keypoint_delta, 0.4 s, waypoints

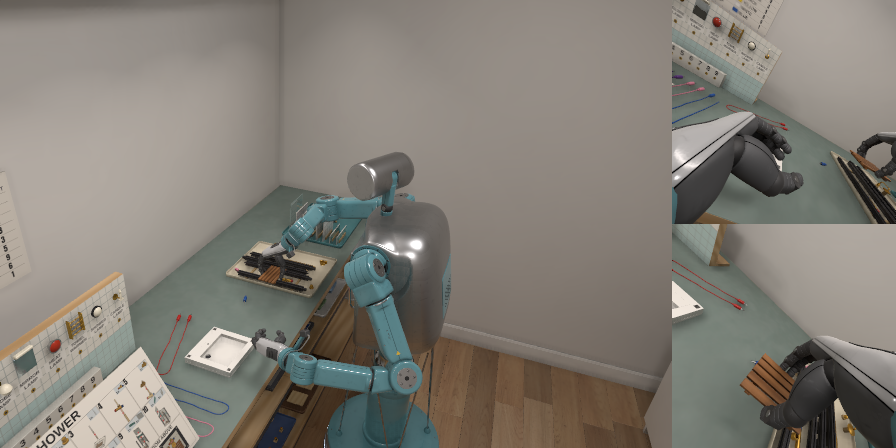R -176 987 1505, 0 100 0, -93 0 36, 57, tips 15 11 124, 21 83 126, 4 83 125. L -146 1014 1208, -4 26 96, 100 0 4, 31, tips 15 -23 125, 21 -70 125, 4 -70 125. Base. Camera 1125, 3 46 89, 100 -6 0

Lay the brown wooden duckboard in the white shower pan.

R500500500486500505513500495t500514498i500492500m500494500 L500500500495500500504500500t500500500i500500500m500500500 B504621500
